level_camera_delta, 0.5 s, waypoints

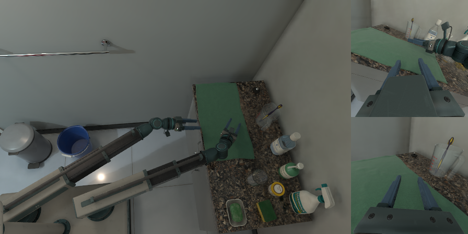R 429 1140 537, 49 31 82, 86 0 -51, 46. L 202 1126 513, 96 25 13, 23 -42 -88, 49. Camera 2075, 7 90 44, 100 -7 0

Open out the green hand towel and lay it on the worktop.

R533503437499524501500 L527510446519527505504
